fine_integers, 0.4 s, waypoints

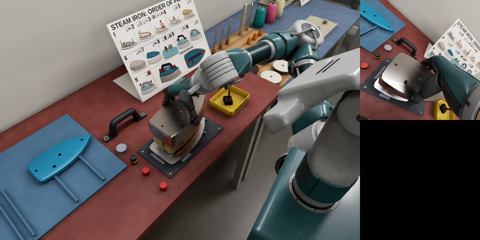R 428 -166 141, 1 0 -100, 99 -14 1, 96, tips 15 -13 123, 21 107 124, 4 103 126, -12 100 122, -28 98 105. Base. Camera 113 308 707, 38 -57 -72, -83 -56 0
42824,-16626,14123,23653,20565,63,9600,1463,-1339,12257,2094,10684,12377,416,10286,12585,-1246,10048,12193,-2752,9849,10540,0,0,0

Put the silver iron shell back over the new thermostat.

43003,-16488,11453,23990,20856,569,8873,1497,1058,12750,2091,9368,12734,395,9668,12568,-1234,9698,12255,-2770,10009,10508,2,-4,0
